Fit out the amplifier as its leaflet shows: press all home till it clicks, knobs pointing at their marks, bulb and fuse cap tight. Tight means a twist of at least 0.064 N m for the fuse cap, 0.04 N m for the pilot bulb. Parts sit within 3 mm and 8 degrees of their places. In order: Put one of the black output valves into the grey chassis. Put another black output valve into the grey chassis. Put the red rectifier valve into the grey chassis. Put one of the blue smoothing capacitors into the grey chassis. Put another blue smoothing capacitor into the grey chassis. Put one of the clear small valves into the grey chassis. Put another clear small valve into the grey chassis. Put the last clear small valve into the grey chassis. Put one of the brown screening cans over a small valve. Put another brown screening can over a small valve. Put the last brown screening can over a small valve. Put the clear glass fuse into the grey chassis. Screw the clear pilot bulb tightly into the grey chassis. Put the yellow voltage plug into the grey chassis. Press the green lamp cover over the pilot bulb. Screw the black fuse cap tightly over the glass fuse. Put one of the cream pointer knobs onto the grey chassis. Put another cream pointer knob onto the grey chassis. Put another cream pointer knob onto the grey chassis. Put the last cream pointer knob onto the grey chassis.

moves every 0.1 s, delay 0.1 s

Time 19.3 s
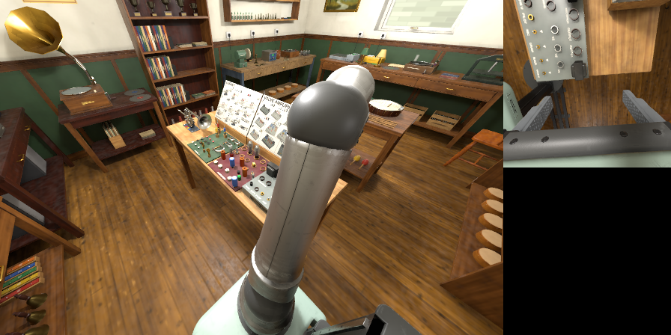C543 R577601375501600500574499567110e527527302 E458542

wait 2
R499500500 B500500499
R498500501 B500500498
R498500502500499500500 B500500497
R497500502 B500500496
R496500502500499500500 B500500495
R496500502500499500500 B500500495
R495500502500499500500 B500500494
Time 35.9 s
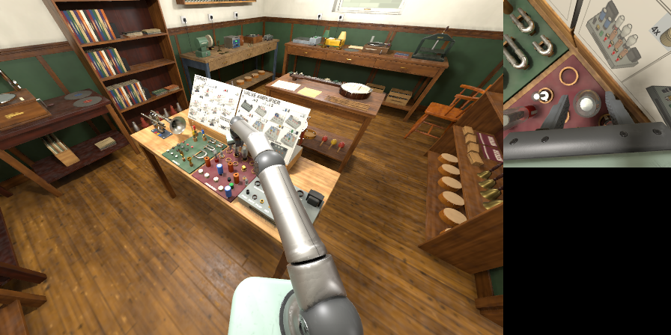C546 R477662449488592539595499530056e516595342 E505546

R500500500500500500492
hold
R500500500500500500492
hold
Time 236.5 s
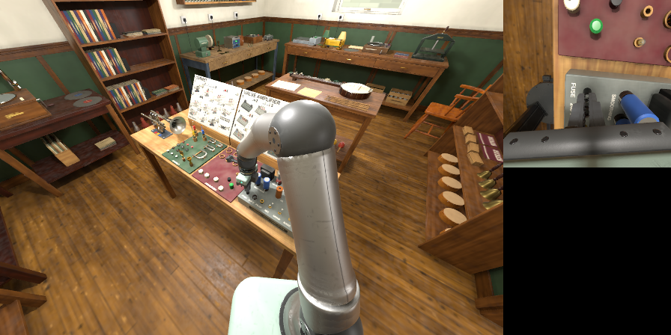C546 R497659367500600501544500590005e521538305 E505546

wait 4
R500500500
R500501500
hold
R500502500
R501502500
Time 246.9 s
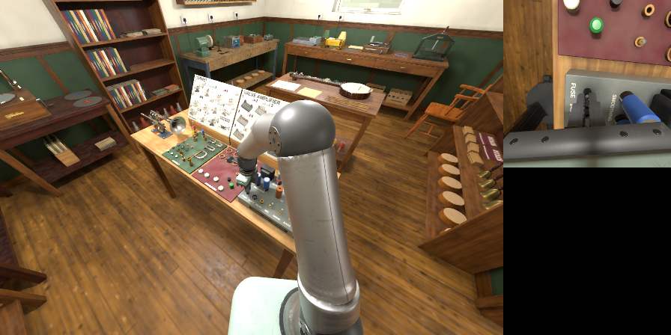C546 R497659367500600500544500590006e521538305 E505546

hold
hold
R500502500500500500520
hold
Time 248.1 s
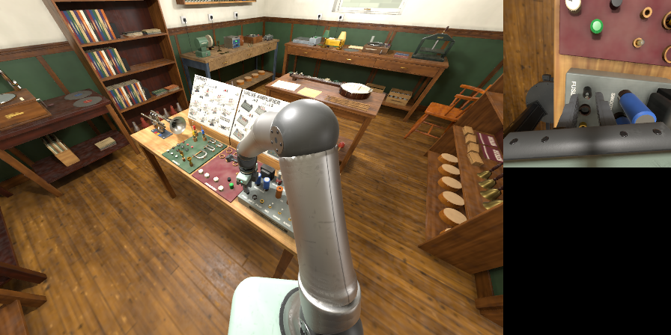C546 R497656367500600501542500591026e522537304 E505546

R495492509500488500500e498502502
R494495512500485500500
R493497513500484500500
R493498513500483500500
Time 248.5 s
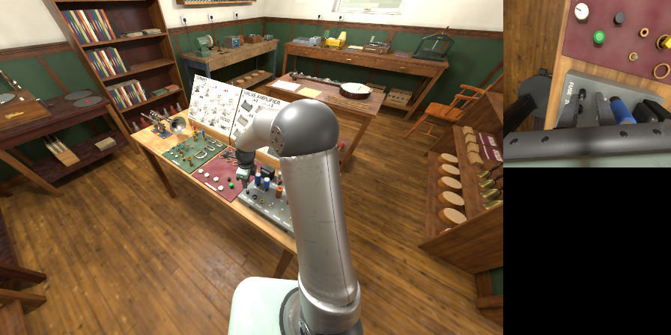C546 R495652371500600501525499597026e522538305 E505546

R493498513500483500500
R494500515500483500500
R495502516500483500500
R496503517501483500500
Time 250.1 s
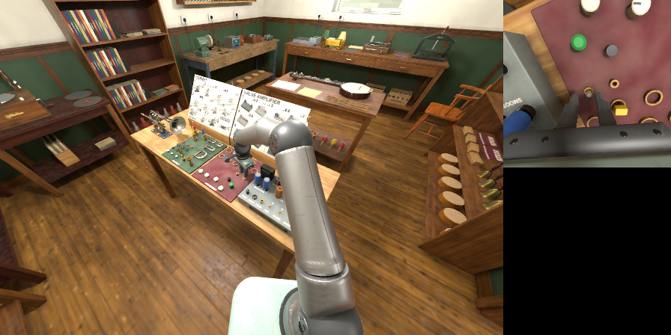C546 R491668398500600501438499578026e524561329 E505546

R500511500
R500508500
hold
R501501500
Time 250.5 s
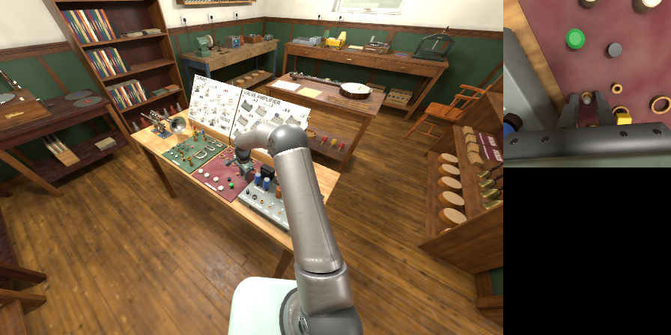C546 R491674399500600501437499578026e524564331 E505546

hold
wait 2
R500500500500500500497
hold
hold
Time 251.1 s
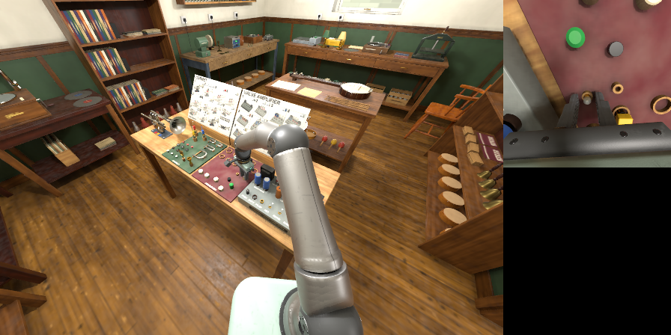C546 R491674399500600501437499578026e524564331 E505546

R501501500500500500497
hold
R500500500500500500497
hold
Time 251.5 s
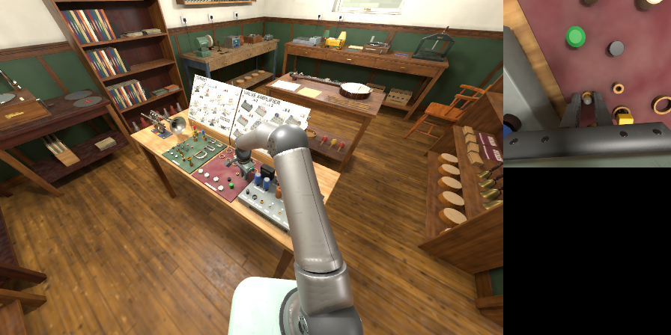C546 R492674399500600501437499578020e524564331 E505546

R500500500500500500497
R500500500
R500500500500500500497
hold
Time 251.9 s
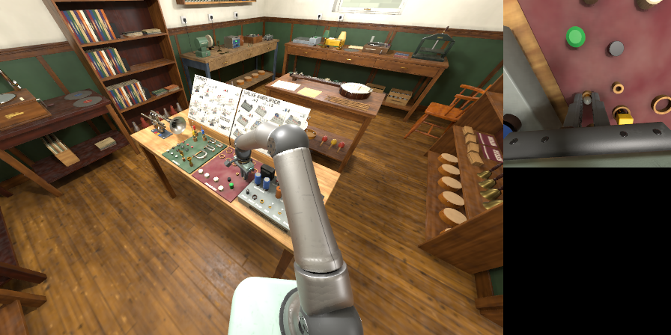C546 R492674399500600501437499578014e524564331 E505546

R500500500500500500497
hold
R500498501
R500494500
R500488498500498500500
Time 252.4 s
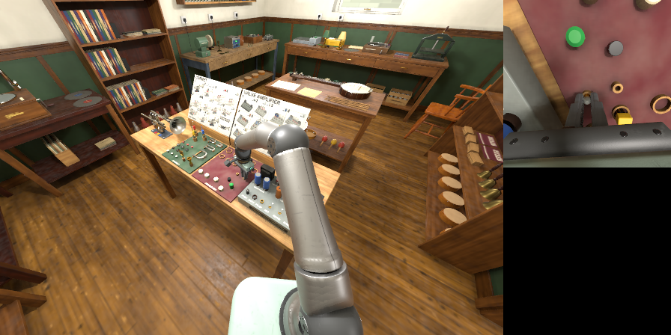C546 R492674399500600501437499578010e524564331 E505546

R500483495500496500500
R501478490500493500500
R501474485501489500500
R502475478501485500500
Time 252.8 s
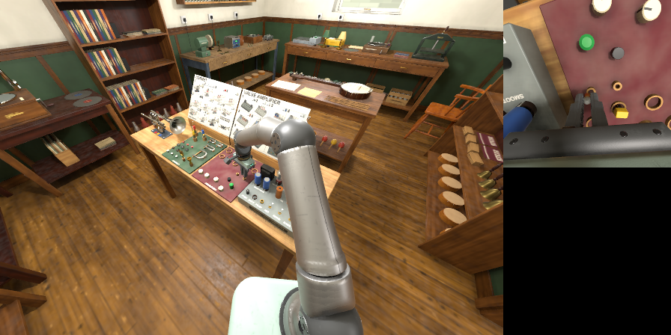C546 R492665396500600501431499572010e526559328 E505546

R501478473500483500500
R502481472500483500500
R502484471499483500500e507478479
R504486472499483500500
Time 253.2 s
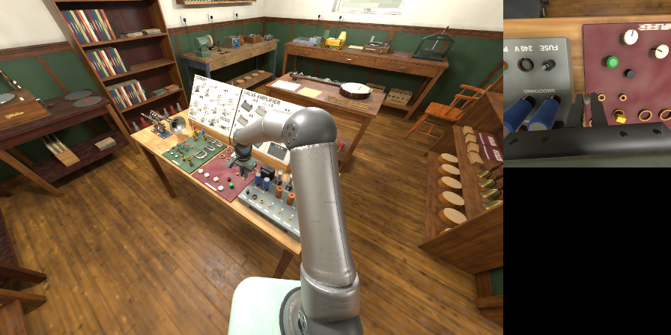C546 R493656384499600502415498552010e530548319 E505546

R506488474500483500500
R509491477500483500500
R511495479499482500500
R513498481499482500500
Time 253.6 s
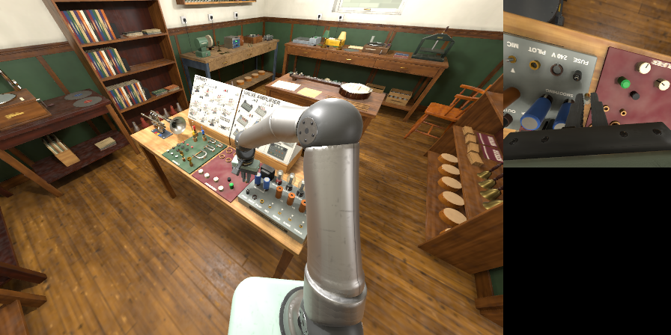C546 R496651373499600502404498528010e534540311 E505546

R515499482500483500500
R516501482500483500500
R517503482499483500500
R518505482499483500500
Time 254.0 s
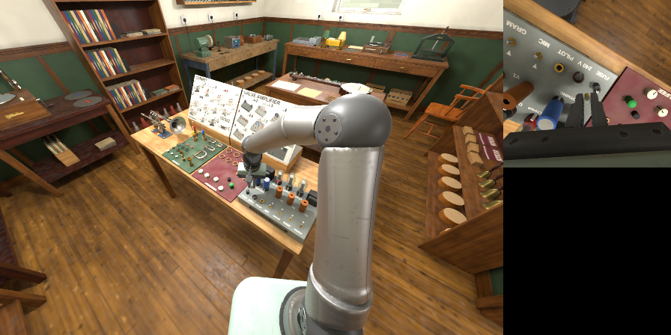C546 R503651365498600501400498501010e540536305 E505546

R518507481500484500500
R517510483500486500500
R515512485500488500500
R511512489500492500500
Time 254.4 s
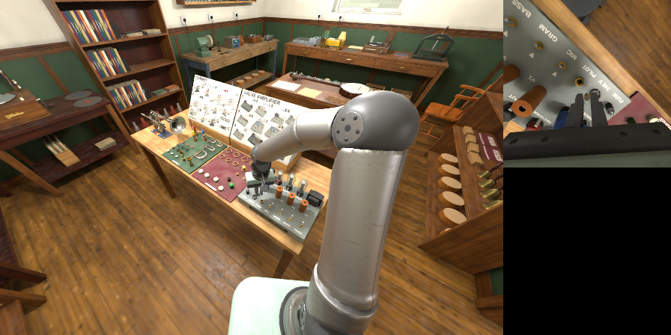C546 R510654358498600501402498480010e545533301 E505546

R507510492500495500500
R504508497
R501505500
hold
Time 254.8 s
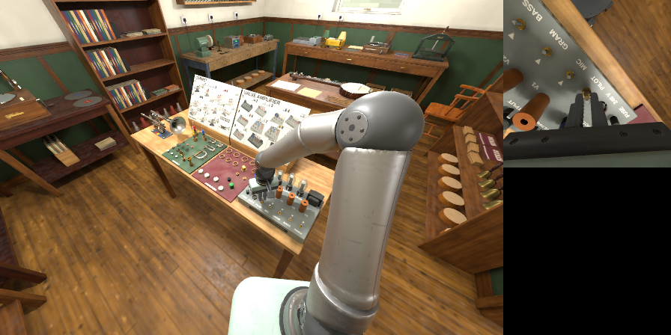C546 R514659354498600501404498471010e547533302 E505546

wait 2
R500501500
R501501500
R501501500e504502502
R501501500e506503503
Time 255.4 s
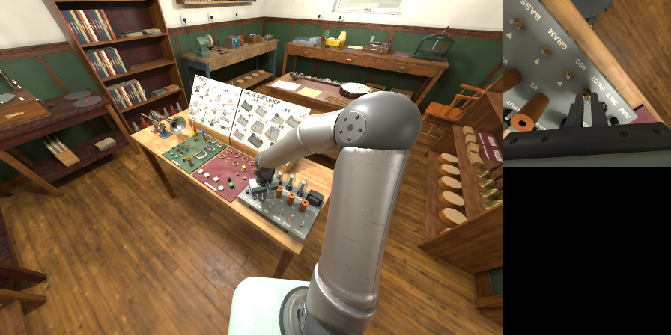C546 R514660354498600501404498471010e547534302 E505546

R500503500
R500503500
R500503500
R501504500
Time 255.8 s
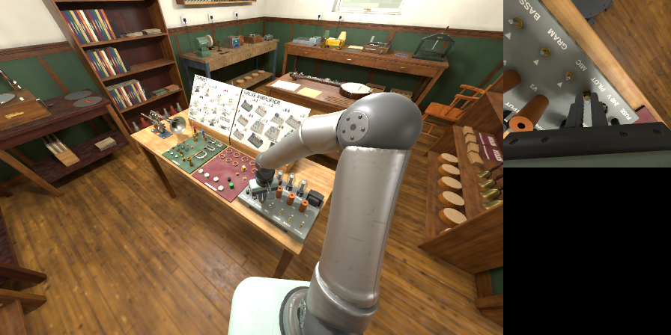C546 R514661354498600501404498471010e548535303 E505546

R500504500
R501503500
R501504500
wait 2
R500504500499507500500
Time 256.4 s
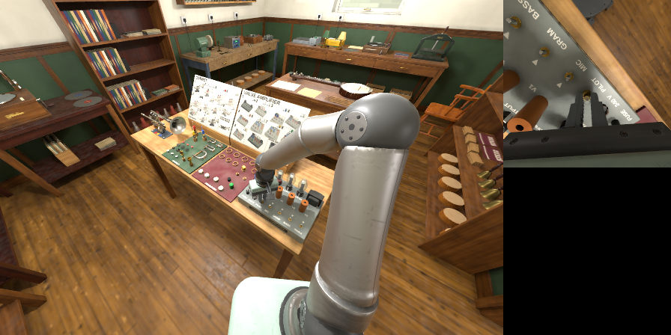C546 R514661354498600501404498471010e548535304 E505546

R500504500499517500500
R501504500500527500500
R501504500500534500500
R500504500499537500500
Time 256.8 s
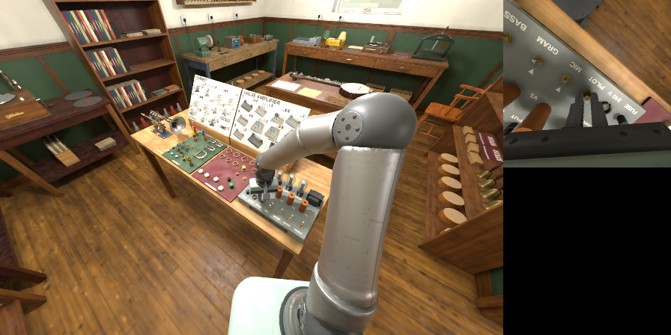C546 R514661354498600501400498495010e546535304 E505546

R500503500499537500500
R500503500499537500500
R500503500499538500500
R500503500500538500500
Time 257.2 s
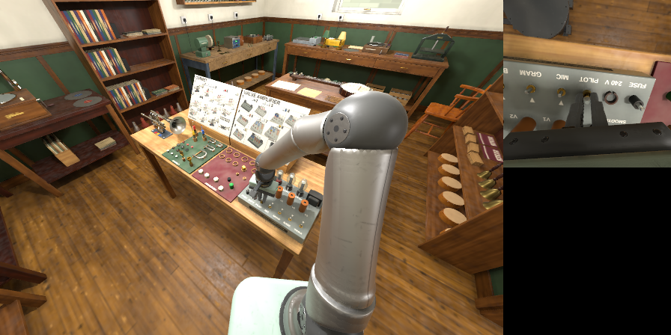C546 R513661354498600501413498548010e542534302 E505546

R500503500500538500500
R500503500499538500500
R500503500499537500500
R500503500499537500500
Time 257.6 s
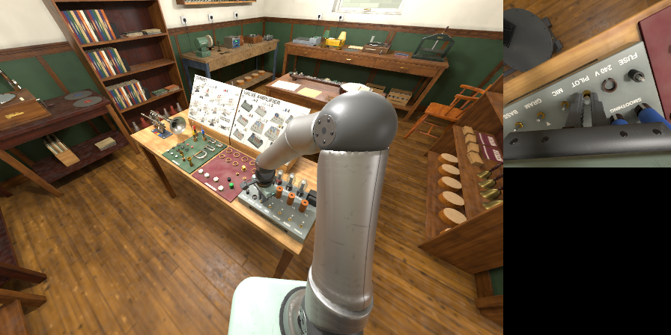C546 R513661354499600501453498588010e537533301 E505546

R500503500499538500500
R500503500499538500500
R500503500500538500500
R500503500500538500500
